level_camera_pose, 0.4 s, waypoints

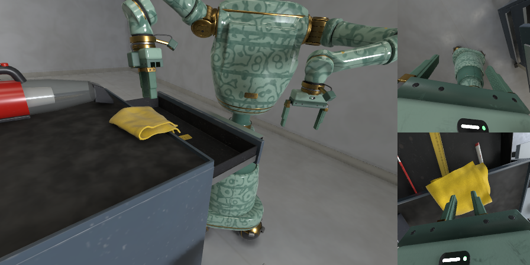R -130 186 595, 12 98 -15, 62 -19 -76, 34. L 391 288 690, 0 100 0, -100 0 6, 110. Camera 1241, 3 45 89, 100 -8 0
R467546399512598485562481424034 L598572422500600500400500506110

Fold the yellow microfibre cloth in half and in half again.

R479548390500600500567499425034
